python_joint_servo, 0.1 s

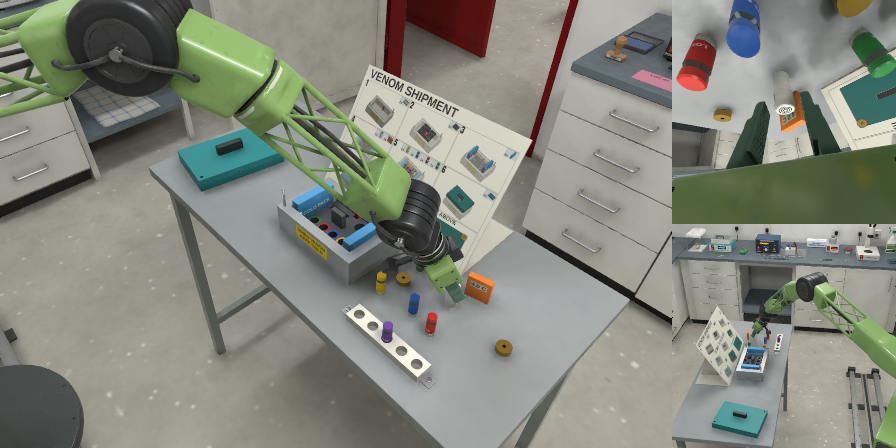R joints 20 69 66 24 20 -37, 1128 -356 46, 46 -2 -89, 6 100 1, 40. Torso joints 816. Base. Camera 721 -900 818, 22 70 -68, 95 -31 -1
arm.servo_j([0.351, 1.211, 1.152, 0.421, 0.343, -0.654])
arm.gripper.move(0.040)
torso.move(0.816)
base.move(0.000, 0.000, 0.000)

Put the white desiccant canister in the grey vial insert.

arm.servo_j([0.349, 1.230, 1.129, 0.418, 0.344, -0.649])
